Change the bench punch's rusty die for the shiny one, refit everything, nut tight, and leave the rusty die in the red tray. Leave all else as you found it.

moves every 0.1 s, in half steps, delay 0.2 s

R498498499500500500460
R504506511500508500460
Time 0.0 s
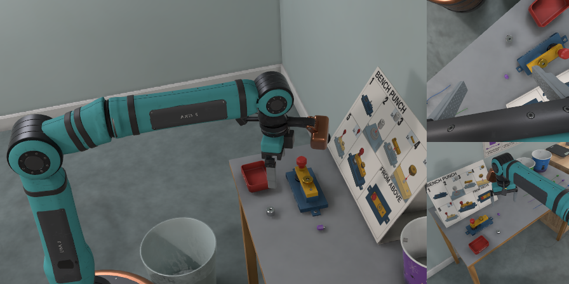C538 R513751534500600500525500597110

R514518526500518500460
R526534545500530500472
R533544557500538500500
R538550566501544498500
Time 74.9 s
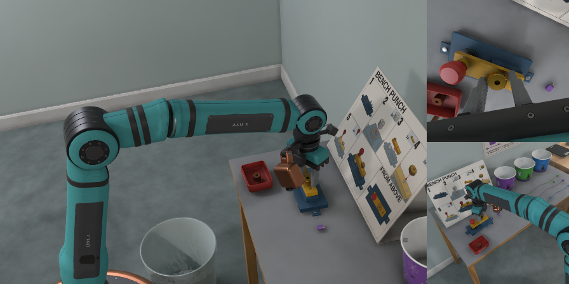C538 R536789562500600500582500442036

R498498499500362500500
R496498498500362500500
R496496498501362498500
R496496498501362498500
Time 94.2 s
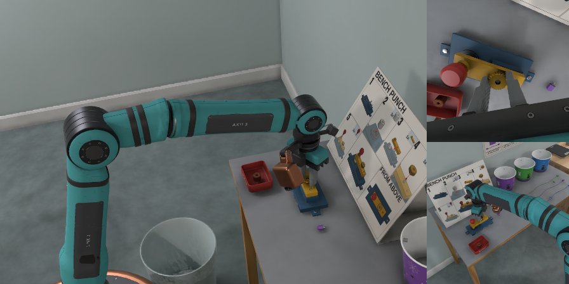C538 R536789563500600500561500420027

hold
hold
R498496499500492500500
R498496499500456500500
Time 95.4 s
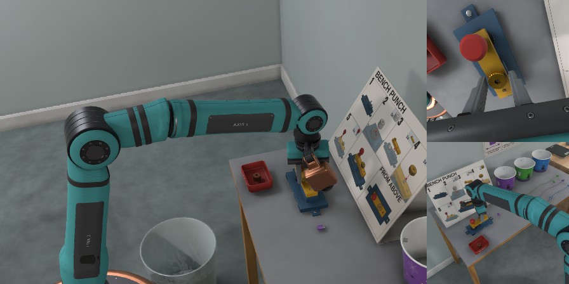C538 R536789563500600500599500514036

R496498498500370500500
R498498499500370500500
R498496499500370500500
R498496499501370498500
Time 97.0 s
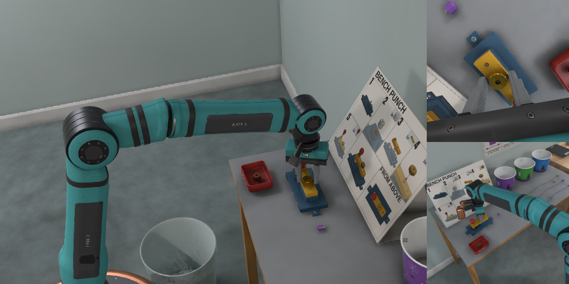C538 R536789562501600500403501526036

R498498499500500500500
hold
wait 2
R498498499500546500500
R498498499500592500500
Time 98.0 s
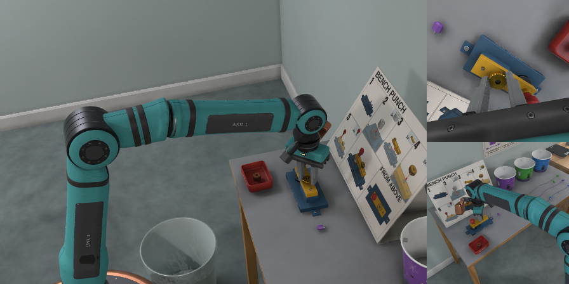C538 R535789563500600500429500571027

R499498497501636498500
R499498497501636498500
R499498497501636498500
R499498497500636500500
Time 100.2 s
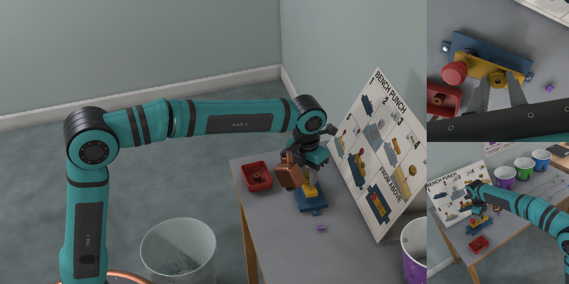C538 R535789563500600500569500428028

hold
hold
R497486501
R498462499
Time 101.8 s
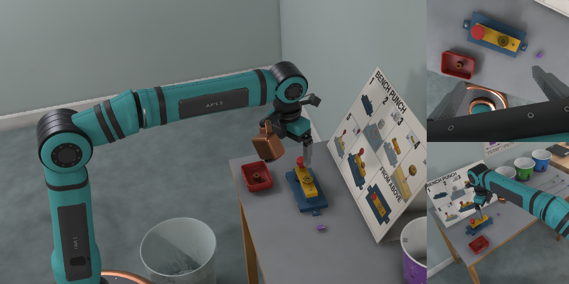C538 R523761560500600500568500427110

hold
hold
hold
hold
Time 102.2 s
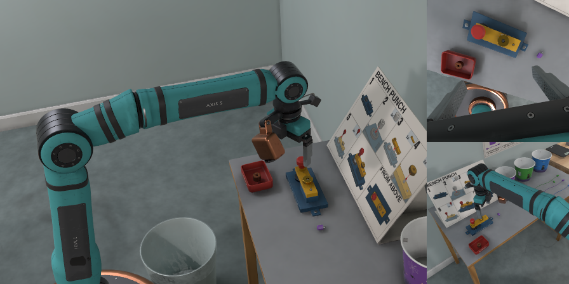C538 R523761560500600500568500427110

hold
hold
hold
hold
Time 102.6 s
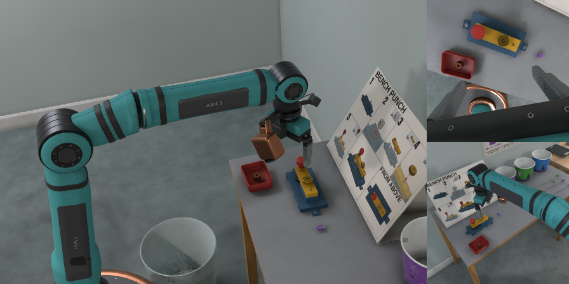C538 R523761560500600500568500427110

done
